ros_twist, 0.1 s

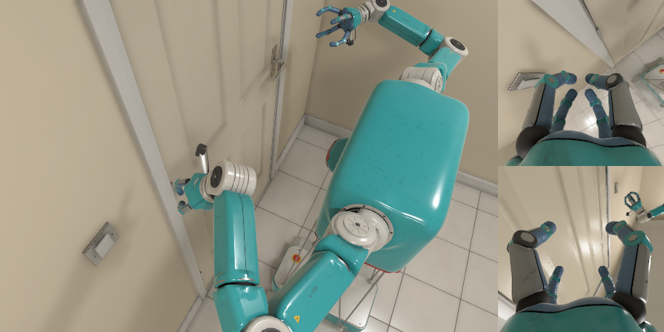R 348 -430 1257, 55 83 -3, -45 33 83, 93, tips 0 -53 123, 53 0 123, 0 53 123, -53 0 123. L 409 327 1257, 61 -1 -79, -1 -100 1, 23, tips 0 18 123, 18 0 123, 0 -18 123, -18 0 123. Camera 85 640 2009, 26 -50 -82, -89 -46 0

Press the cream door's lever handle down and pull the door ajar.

right_twist: {linear: {x: 0.011, y: -0.039, z: -0.089}, angular: {x: 0.24, y: -0.27, z: -0.60}}
right_gripper: {position: 0.092}
right_thumb: {thumb_x: 0.000, thumb_y: 0.000, thumb_z: 0.000}
right_index: {index_x: 0.000, index_y: 0.000, index_z: 0.000}
right_middle: {middle_x: 0.000, middle_y: 0.000, middle_z: 0.000}
right_ring: {ring_x: 0.000, ring_y: 0.000, ring_z: 0.000}
left_twist: {linear: {x: -0.013, y: 0.113, z: -0.008}, angular: {x: -0.01, y: -0.23, z: -0.01}}
left_gripper: {position: 0.023}
left_thumb: {thumb_x: 0.000, thumb_y: 0.000, thumb_z: 0.000}
left_index: {index_x: 0.000, index_y: 0.000, index_z: 0.000}
left_middle: {middle_x: 0.000, middle_y: 0.000, middle_z: 0.000}
left_ring: {ring_x: 0.000, ring_y: 0.000, ring_z: 0.000}
